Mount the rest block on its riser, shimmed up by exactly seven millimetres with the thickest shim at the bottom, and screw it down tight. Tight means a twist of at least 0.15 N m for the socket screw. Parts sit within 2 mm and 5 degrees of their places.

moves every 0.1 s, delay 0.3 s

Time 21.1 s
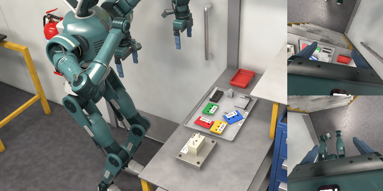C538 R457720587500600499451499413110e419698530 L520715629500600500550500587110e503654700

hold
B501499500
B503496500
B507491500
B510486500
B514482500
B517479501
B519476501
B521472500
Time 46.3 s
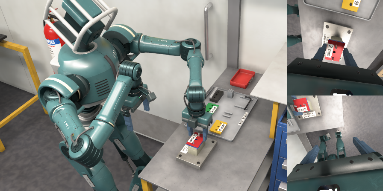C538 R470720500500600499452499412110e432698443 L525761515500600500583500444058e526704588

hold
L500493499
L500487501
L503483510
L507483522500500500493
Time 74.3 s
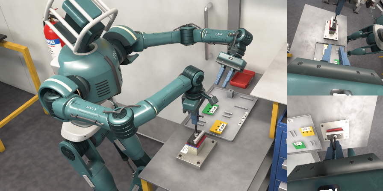C538 R522739511500600499454499411006e460695468 L551726550449570450424490564024e527708630

R500503501
R500504501
R500505500
R500505500
R500505500
R500506500
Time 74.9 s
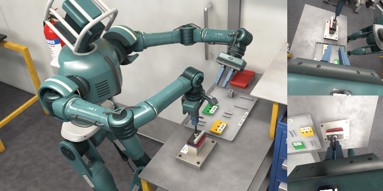C538 R522740511500600499454499411006e460695468 L551726550449570450424490564024e527708630

R500500500
hold
hold
hold
hold
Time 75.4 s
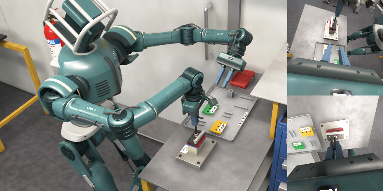C538 R522741511500600499454499411006e460695468 L551726550449570450424490564024e527708630

hold
R500500499
R499500499500499500500
R499500499
R500501499
R500502500
R500503500
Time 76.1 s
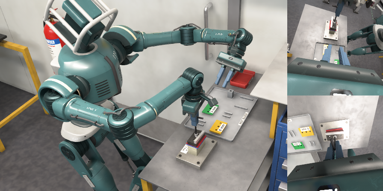C538 R522741511500600499454499411006e460695468 L551726550449570450424490564024e527708630

R500504500
R500503500
R500502500
hold
hold
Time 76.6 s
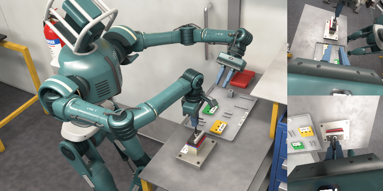C538 R522742511500600500454500411006e460696468 L551726550449570450424490564024e527708630

R500502500500510501500
R500502500500521501500
R499502500499532500500
R499502500499542500500
R499502499500551500500
R500502499500556500500
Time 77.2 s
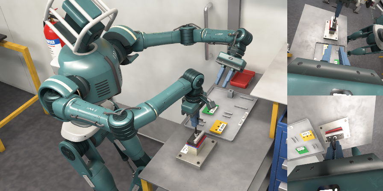C538 R522742511499600500442499419006e460696468 L551726550449570450424490564024e527708630

R500502499500559501500
R500502499500560501500
R499502499499560501500
R499502499499560501500
R499502499499560501500
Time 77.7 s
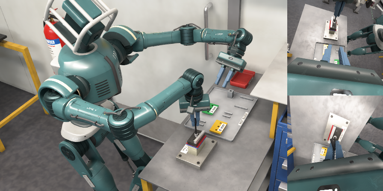C538 R522742510499600500401499510006e460696468 L551726550449570450424490564024e527708630

R499502498499560501500
R498502498499560501500
R498502499500559501500
R498502499500556501500
R498502499499550501500
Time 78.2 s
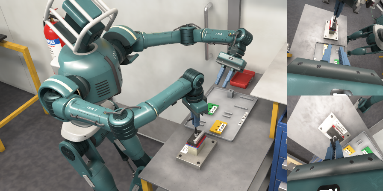C538 R522742510500600501465499594006e460696468 L551726550449570450424490564024e527708630

R498502499499541501500
R498502499500531501520
R498502499500518501500
hold
hold
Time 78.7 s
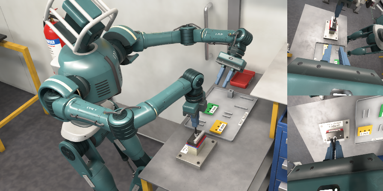C538 R521742510501600501552499585006e460695468 L551726550449570450424490564024e527708630

R500500501500497501528
R497499503500485500500
R494497505500471500500
R492496506500458500500
R491496506500449500500
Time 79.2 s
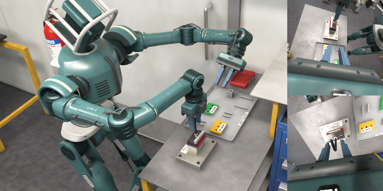C538 R520743510500600501557500582039e460696468 L551726550449570450424490564024e527708630

R494496504500444501500
R498496501501442501500
R500495500501441500500
R501495500501441500500
R501495500500441500500
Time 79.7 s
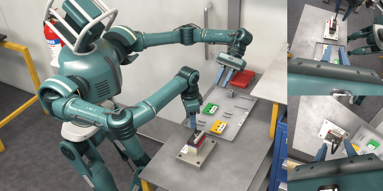C538 R517741512499600500472500596054e459695467 L551726550449570450424490564024e527708630

R500496500500441500500
R500496500500440500500
R500496500500441501460
R500496501500443501460
R500496501501445500460
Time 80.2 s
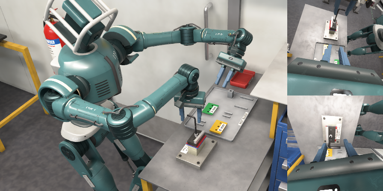C538 R518738513499600500402499518054e459694467 L551726550449570450424490564024e527708630

R500496500501453500460
R500497500500463500467
R500498500500479500500
R501500500500495500500
R502501501500514500500
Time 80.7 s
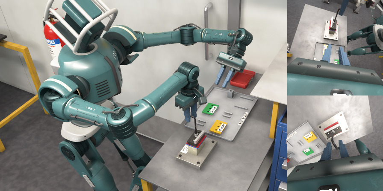C538 R518736513499600499430499428020e459694467 L551726550449570450424490564024e527708630

R504501503500530500500
R506501503499543500500
R507501502499552500500
R508501500499556500500
R509501499499558499500
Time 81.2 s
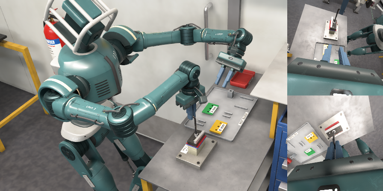C538 R519736514499600499424499435005e460693468 L551726550449570450424490564024e527708630

R509501497499559499500
R507501495499559500500
R506501494499560500500
R505501494499559500500
R503501493499559501500
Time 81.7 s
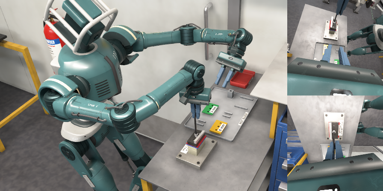C538 R524736514499600501410499544005e462692472 L551726550449570450424490564024e527708630

R502501492500559501500
R500501491500558500500
R498501492500554500500
R497501494500547501500
R497501495500537501500
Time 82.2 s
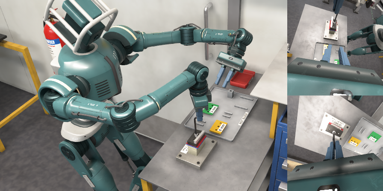C538 R525736510500600501499499600005e462692472 L551726550449570450424490564024e527708629

R498501497500521501500
hold
hold
hold
R500501501500500500521
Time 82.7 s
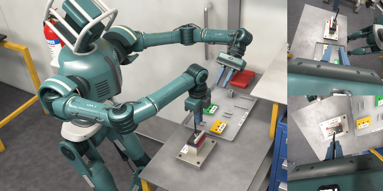C538 R524736507500600501560499580005e461691470 L551726550449570450424490564024e527708630

hold
hold
hold
hold
hold
R500500499500492500528
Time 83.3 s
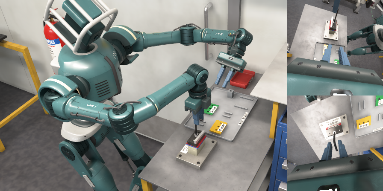C538 R524736508500600501561499580026e461691470 L551726550449570450424490564024e527708630

R500500499500478500500
R501500499500464500500
R501500499500452500500
R501500499500445500500
R500500500500443500500
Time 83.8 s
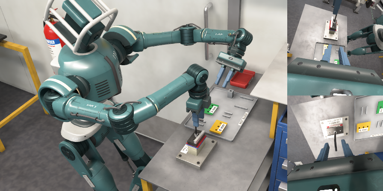C538 R524736507500600501542499591045e461691470 L551726550449570450424490564024e527708630

R500500500501442500500
R500500500501441500500
R500500499500441500500
R500499500500441500500
R500499500500441500500
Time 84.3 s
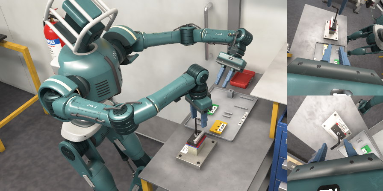C538 R525736507499600501442499582054e461692470 L551726550449570450424490564024e527708630

R500500500500441500500
R500500500500442500460
R500500500500443500460
R500500500500448500460
R500500500500457501460
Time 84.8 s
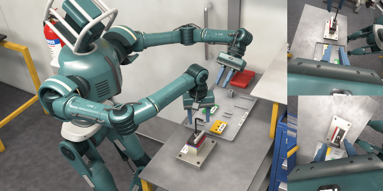C538 R525736507499600499401499485054e461692470 L551726550449570450424490564024e527708630

R500500500500471501500
R500500501500487500500
R499500500500505500500
R497501498500521500500
R495501496500536500500
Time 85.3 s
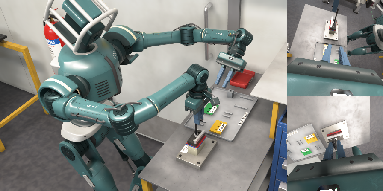C538 R525736507499600499439498421009e461693470 L551726550449570450424490564024e527708630

R493501496500548500500
R492501497500555500500
R492501499500558500500
R492501501500558501500
R492501502500558501500
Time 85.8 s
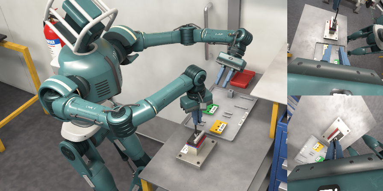C538 R524736506499600499409499459006e459693468 L551726550449570450424490564024e527708630

R493501504500559500500
R494501505499559500500
R495501506500559501500
R496500507500560501500
R498500507500559500500
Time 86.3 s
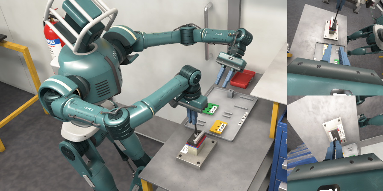C538 R519736507499600501429499570006e457692465 L551726550449570450424490564024e527708630

R499500508499557500500
R501500507500551500500
R502501506500542501500
R502501504500529501521
R501501502500513500500
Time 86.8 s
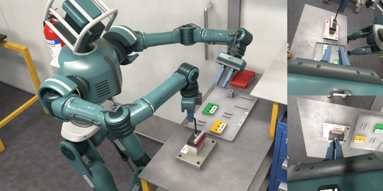C538 R517736511500600501520499598006e458691466 L551726550449570450424490564024e527708630

R500500500
hold
R500500500500500500500
hold
R500500500500492500528
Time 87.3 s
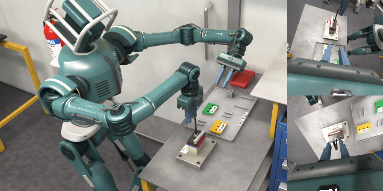C538 R517736512500600501560499580027e459691467 L551726550449570450424490564024e527708630

R499500501500478500500
R499500501500464500500
R499500501500453500500
R500500500500446500500
R500500500501442500500
R500500500501441500500
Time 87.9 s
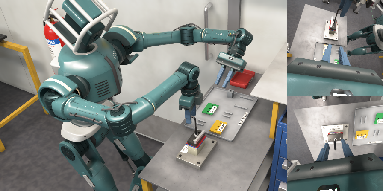C538 R517736513500600501534499594044e459691467 L551726550449570450424490564024e527708630

R500500500500441500500
R500500500500440500500
R500500500500441500500
R500500500500441500500
R500499500500441500500
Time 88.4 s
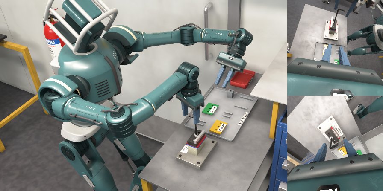C538 R518736512499600501434499575055e459692467 L551726550449570450424490564024e527708630

R500499500500442500460
R500500500500443500460
R500501500500448501460
R500500500500457501460
R500500500500471500467
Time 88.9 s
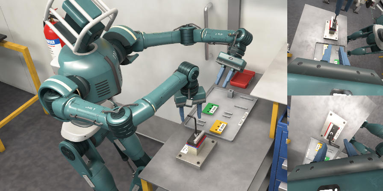C538 R518736513499600499403499474051e459693467 L551726550449570450424490564024e527708630

hold
R501500501500505500500
R503500502500521500500
R505501503500536500500
R507501503500548500500
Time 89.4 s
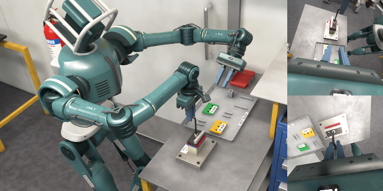C538 R518736513499600499439498421011e459693467 L551726550449570450424490564024e527708630

R508501501499555500500
R508501500499558500500
R508501498499559499500
R508502497499559500500
R507502495499559500500
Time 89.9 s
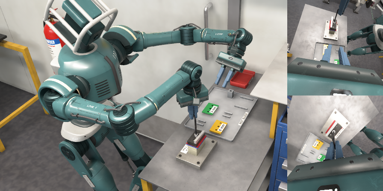C538 R521736514498600500402498479005e461693470 L551726550449570450424490564024e527708630

R505502493499559500500
R504502492499559500500
R503502491499559501500
R501502491500558501500
R499501492500557501500
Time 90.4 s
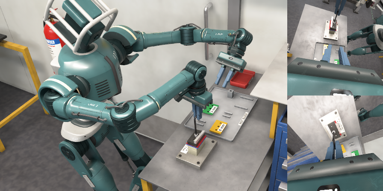C538 R525736512500600501438499578005e462692472 L551726550449570450424490564024e527708630

R497501492500551501500
R497501494499543501500
R497501496499529501500
R498501498500513500500
hold
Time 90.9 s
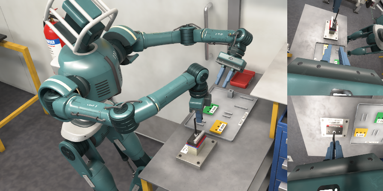C538 R525736509500600501529499596005e461691470 L551726550449570450424490564024e527708630

hold
hold
R500501501500500500521
hold
hold
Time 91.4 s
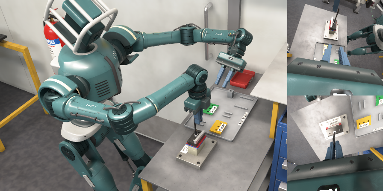C538 R524736507500600501561499580005e460691469 L551726550449570450424490564024e527708630

hold
hold
hold
R500500500500492500528
R501500499500478500500
R501500499500464500500
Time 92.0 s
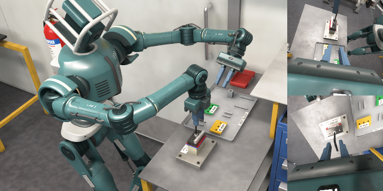C538 R524736507500600501561499580026e460691469 L551726550449570450424490564024e527708630

R501500499500452500500
R501500500500445500500
R501500500500443500500
R501500500500441500500
R500500500500441500500
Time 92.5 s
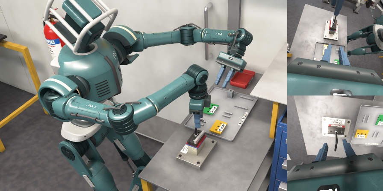C538 R524736507500600501515499599053e461692470 L551726550449570450424490564024e527708630

R500499501500441500500
R500499501500441500500
R500500500500441500500
R500500499500441501500
R500500499500442501460
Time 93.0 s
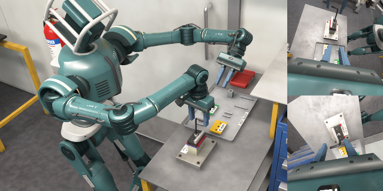C538 R525736507499600500419499558054e461692470 L551726550449570450424490564024e527708630

R500500500500443500460
R500500500500448500460
R500500500500457500460
R500500500500471500500
R500500500500487500500
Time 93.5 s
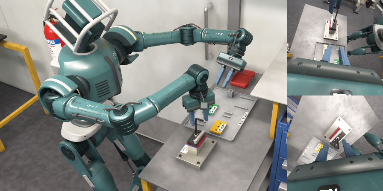C538 R526736507499600499411499454041e461692470 L551726550449570450424490564024e527708630

R499500499500505500500
R497500498500522500500
R495500496500537500500
R493500496500548500500
R492500497500554501500
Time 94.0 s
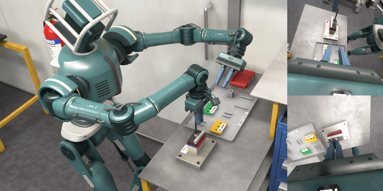C538 R525736507500600499437499423006e461693470 L551726550449570450424490564024e527708630

R492500499500557501500
R491500501500559500500
R491500503500560500500
R493500504500559500500
R494500505500559500500
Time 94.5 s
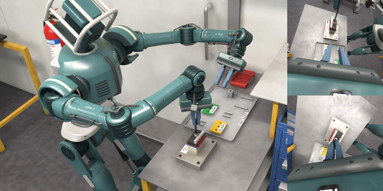C538 R522736505498600499400498500006e459692467 L551726550449570450424490564024e527708630

R495500506500560500500
R497501507500559500500
R499501508500558500500
R500501508500557500500
R501501507500552500500
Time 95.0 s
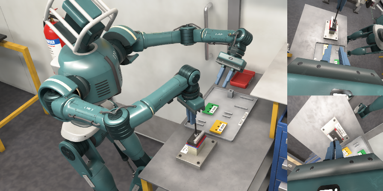C538 R517736508499600501456499590006e457692465 L551726550449570450424490564024e527708630

R502501506500543500500
R502500504500529500521
R501500501500513500500
hold
R500500500
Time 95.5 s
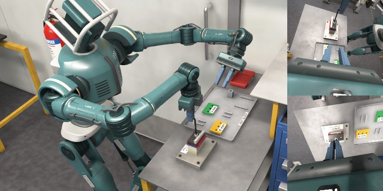C538 R517736512500600501545499589006e459691467 L551726550449570450424490564024e527708630

hold
hold
R500500501500492500528
R499500501500478500500
R499501501500464500500
